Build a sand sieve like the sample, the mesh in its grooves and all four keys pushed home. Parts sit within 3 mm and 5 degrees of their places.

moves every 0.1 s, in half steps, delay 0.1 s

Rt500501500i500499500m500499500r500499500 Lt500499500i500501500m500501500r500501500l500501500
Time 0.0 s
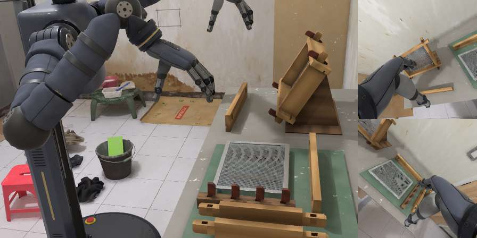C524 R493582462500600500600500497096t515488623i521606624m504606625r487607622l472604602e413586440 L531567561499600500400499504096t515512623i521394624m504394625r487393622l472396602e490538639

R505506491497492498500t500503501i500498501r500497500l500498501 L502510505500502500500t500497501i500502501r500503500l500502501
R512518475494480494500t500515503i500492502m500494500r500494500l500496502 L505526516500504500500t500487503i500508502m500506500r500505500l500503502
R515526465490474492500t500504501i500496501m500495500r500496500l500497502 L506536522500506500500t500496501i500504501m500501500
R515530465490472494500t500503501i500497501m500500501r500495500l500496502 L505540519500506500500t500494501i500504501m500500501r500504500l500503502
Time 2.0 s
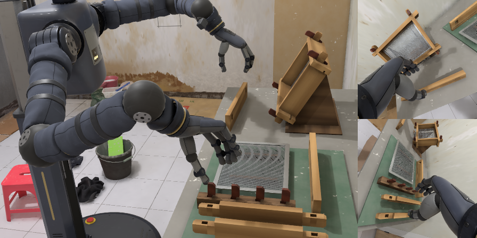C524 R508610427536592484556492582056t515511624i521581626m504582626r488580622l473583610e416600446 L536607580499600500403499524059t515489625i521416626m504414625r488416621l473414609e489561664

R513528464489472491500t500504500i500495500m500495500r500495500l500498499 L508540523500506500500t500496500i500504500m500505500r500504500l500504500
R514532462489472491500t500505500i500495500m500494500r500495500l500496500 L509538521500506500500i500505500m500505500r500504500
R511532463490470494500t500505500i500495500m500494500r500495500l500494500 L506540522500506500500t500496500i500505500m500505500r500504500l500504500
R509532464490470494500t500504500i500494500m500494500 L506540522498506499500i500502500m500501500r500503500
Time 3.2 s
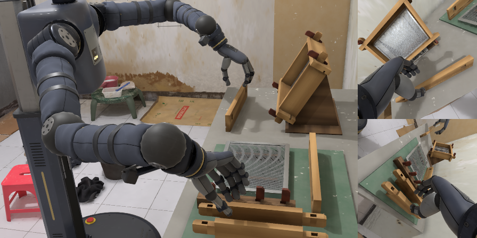C524 R513622414548587488524500597031t515524624i521570625m504570626r488571622l473573609e430594446 L538623587500600500405500531044t515482624i521424625m504423625r488423622l473421609e485569671

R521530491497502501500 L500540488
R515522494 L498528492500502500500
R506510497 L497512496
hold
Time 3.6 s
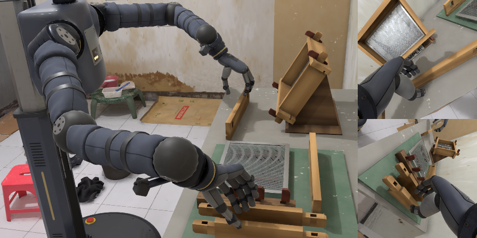C524 R518628413548587487525501597032t515523624i521570625m504570626r488571622l473573609e435594448 L538630585499600500405499532044t515483624i521424625m504423625r488423622l473421609e486573669

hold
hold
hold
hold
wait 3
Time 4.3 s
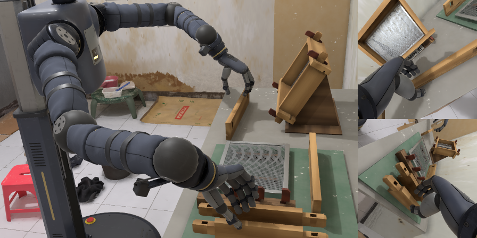C524 R517628413548587487525501597032t515523624i521570625m504570626r488571622l473573609e436594448 L538630585499600500405499532044t515483624i521424625m504423625r488423622l473421609e486573669

R500506500 L499500486
R500512500 L497502473
R503516499 L496502466
R504516497 L496502466
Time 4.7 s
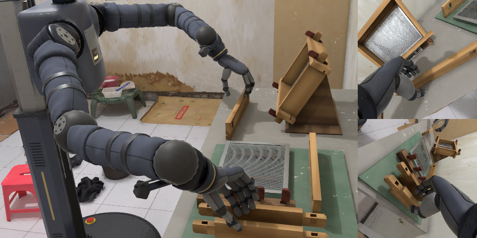C524 R517629413548587487525501597032t515523624i521570625m504570626r488571622l473573609e436594448 L538630581499600500405499532044t515483624i521424625m504423625r488423622l473421609e487573667

R503514499 L496500466500502500500
R502512501 L496502466
R500514500 L499508470
R501514498 L498516474t500498500i500502500m500502500r500502500l500502500
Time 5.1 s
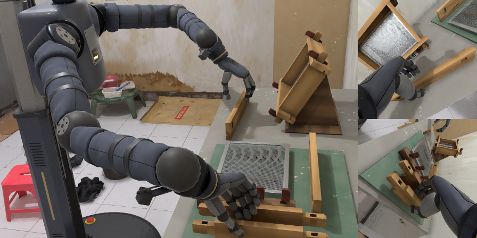C524 R518633413548587487525501597032t515523624i521570625m504570626r488571622l473573609e437595449 L537631573499600500405499533044t515483624i521424625m504423625r488423622l473421609e490574659

R501516498 L500524484t501495499m500501500
R503514499 L501530494t500496500i500502500m500502500r500503500l500504500
R503514499 L499532502t501494499i500502500r500503500
R501514498 L496528503t501486497i500507499m500504499
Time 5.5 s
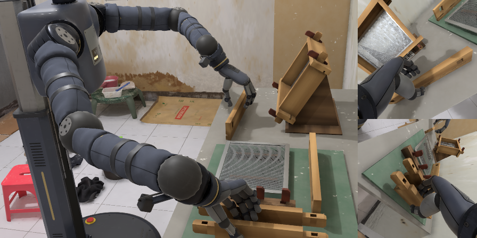C524 R519636412548587487525501597032t515523624i521570625m504570626r488571622l473573609e438595449 L537636571499600501406499533038t515479624i521426625m504425625r488425622l472424609e491576657

L497518501t500499500i500501500m499500500
Lt500493499i500505500m500503500
R500500500 Lt499508502i500498501m500501501
hold
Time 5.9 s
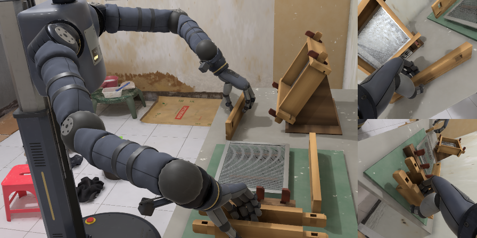C524 R519638412548587487525501597032t515523624i521570625m504570626r488571622l473573609e439595450 L537639571499600500405499533027t515471623i521431625m504428625r488427622l472425609e490579656

Rt500504500i500496500m500495499r500496500l500496500 Lt500501501i500503500m500503500r500504500l500505500
Rm500494499r500495500l500495500 Li500505500m500505500r500505500
Rt500504500i500496500m500494500r500495500l500495500 Li500505500m500505500r500505500l500505500
Rt500504500i500496500m500495500r500495500l500495500 Lt500496500i500505500m500505500r500505500l500505500
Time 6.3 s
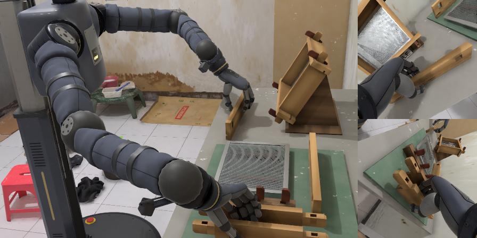C524 R519638412548587487525501597024t515527624i521567625m504565625r488567622l472568609e439595450 L537639571499600500406499533025t515473624i521434625m504432625r488432622l472430609e490579656

Rt500504500i500496500m500495500r500495500l500495500 Li500505500m500505500r500505500l500505500
Rt500504500i500495500m500495500r500495500l500495500 Lt500497500i500505500m500505500r500505500l500505500
Rt500504500i500495500m500495500r500495500l500495500 Lt500497500i500501500m500505500r500505500l500505500
Rt500504500i500495500m500497500r500495500l500495500 Lt500497500i500499500m500505500r500505500l500505500
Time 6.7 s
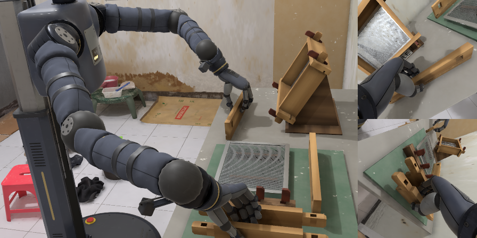C524 R519638412548587487525501597015t515531624i521562625m504560626r488561622l472563609e439595450 L537639571499600500406499533017t515470624i521438626m504438625r488437622l472436609e490579656

Rt500499500i500495500m500500499r500495500l500495500 Lt500496500m500505500r500505500l500505500
Rt500508498i500497499m500497499r500495500l500495500 Lt500499500i500502500m500501500r500505500l500504500
Rt502522492i500491496m500494497 Lt501486495i500509497m500503498r500502499
Rt504534485i499485493m500491496r500496498 Lt503473489i499515495m500506497r500504498
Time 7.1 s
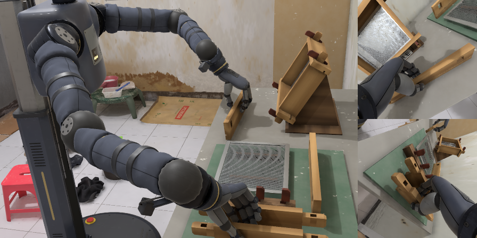C524 R519638412548587487525501597013t515531625i521559626m504558625r488556622l472557609e439595450 L537639571500600500406499533015t515469625i521439626m504441626r488442622l472442609e490579656

Rt504535483i499483492m500490495r501494497 Lt504465483i499517493m501509495r500506498
Ri499481492m501489495 Lt503468485r500505498
Rt502533485 Li500520492m501511495r501505498l501501500
Rt502532485 Lr501505498
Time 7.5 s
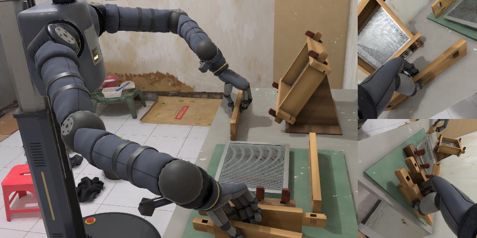C524 R519638412548587487525501597010t517534623i521560625m504558625r488555622l472555609e439595450 L537639571499600500406499533010t517465623i520440625m505441625r487443622l472442609e490579656

hold
R500494500500498500500 Lt501469485m500510496l500501500
R497468501496496503500 L500494500
R495440502491492504500 L500490500498500499500
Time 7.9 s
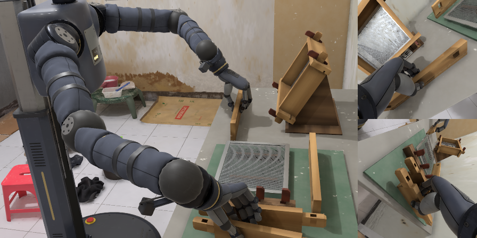C524 R519635412548587487523502597010t518534624i522560625m505558625r488555621l472555609e439594449 L537639571499600500405499533010t518465623i522440625m505441625r488443621l473444609e490579656

R488428505488488505500 L501490498
R484430509486486504500 L504494497
R484438516489488503500t500532485r500496498 L507496495501502498500
R484452525492490502500 L507498495
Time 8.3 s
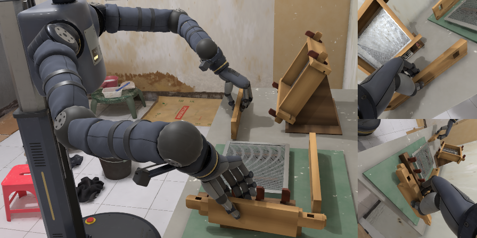C524 R516622413546587483515511598010t518534624i522560625m505558625r488555621l472555609e437591447 L537638571500600500406500533010t518465623i522440625m505441625r488443621l473444609e490578656

R484472541 L507496495
R483488559e450518491 L507496495
R485498569500498500500 L508496493t500469485m500510495
R485500569 L508498493
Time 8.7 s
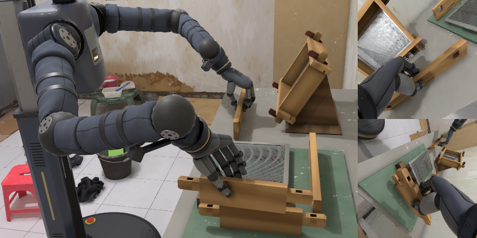C524 R513617423546587482512514598010t517534624i522560625m505558625r487555621l472555609e428593445 L539638569500600500406500533010t518465623i522440625m505441625r488443621l473444609e491578655

R486500567 L508498493
R485500569 L507498495
R485500569 L507498495
R486498570 L507498495
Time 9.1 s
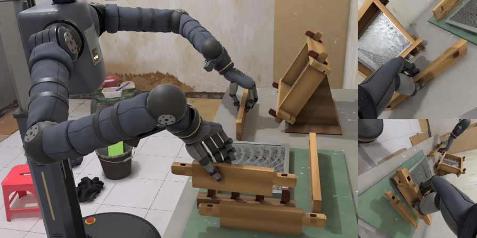C524 R509617438546587482511514598010t517534624i522560625m505558625r487555621l472555609e419598445 L541638568500600500406500533010t517465623i522440625m504441625r488443621l473444609e491578653

R489498569t499532485i498479491m500488494 L507498495
R489500569 L508498493t499469485
R491506570 L508498493498502499500
R494508570 L507498495
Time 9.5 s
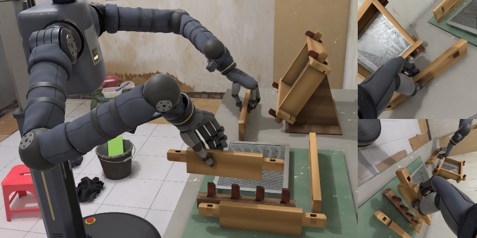C524 R507617453546587482511514598010t517534624i522560625m504558625r487555621l472555609e415603447 L543638566500600500406500534010t517465623i522440625m504441625r488443621l473444609e492578651

R494508570 L507498495
R491508570 L507498492
R488508571 L507498492
R488510571 L507498495
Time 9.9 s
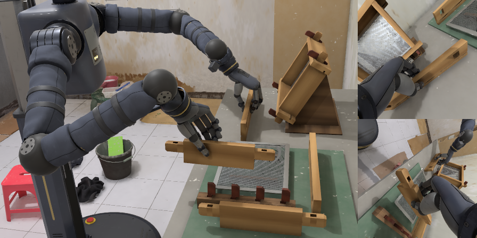C524 R504620470546587482511514598010t517534624i522560625m504558625r487555621l472555609e413608450 L545638565501600499406501534010t517465623i522440625m504441625r488443621l473444609e492578649

R490508572 L509498496
R491506570t499531485r501495498 L509500496
R493506571 L508498493t498469486i498520491r501505498
R493506571 L507498492
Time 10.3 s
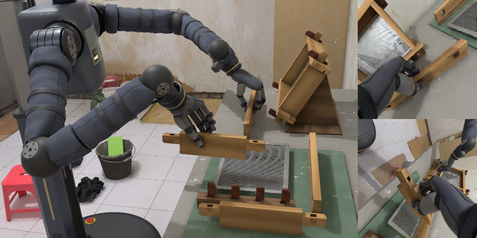C524 R502622486546587482511514598010t517534624i522560625m504558625r488555621l472555609e413611452 L547638564500600499406501534010t517466623i523440625m504441625r488443621l473444609e493578647

R492508569 L508496493
R493508567 L508498493t499468485l501502500
R494510568e520522518 L507498492501502498500
R498512570 L507498492
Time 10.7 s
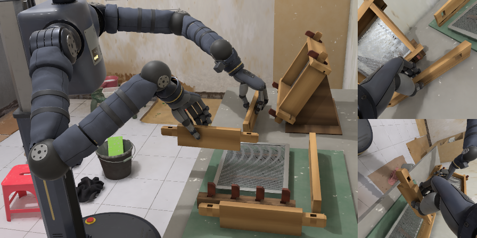C524 R501623499546587482511514598010t517534624i522560625m504558625r488555621l472555609e416612453 L549637562501600499406501534010t516467624i524442625m504442625r488443621l473444609e493578645

R501512569 L507498495
R503510568t498531486 L507498495
R504510571 L507500495
R504508571 L508500493
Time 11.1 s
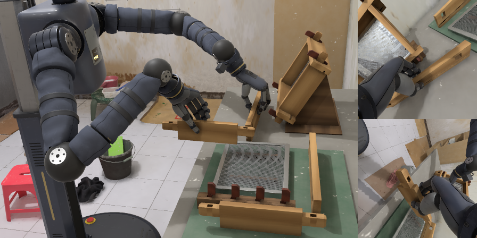C524 R501626514546587482511514598010t516534624i522560625m504558625r488555621l472555609e422617458 L551637561501600500406501535010t516467624i524442625m504442625r488443621l473444609e493578643

R501508572e539530542 L508500493
R502510570e537532545 L507498495
R505522565 L506500497
R505536557 L508500498
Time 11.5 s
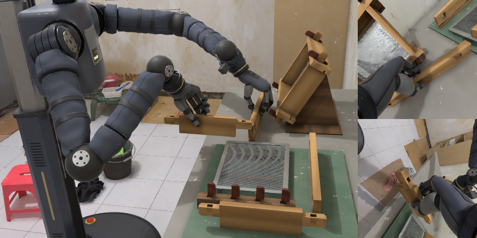C524 R502629529546587482511514598010t516534624i522560625m504558625r488555621l472555609e431623467 L552638560501600500406501535010t516467624i524442625m504442625r488443621l473444609e493578641

R505544553 L506504497i495520491l502501499
R503544548 L502506497
R502528529 Li498519492
Lt503468485i503517493r500503499l498500500
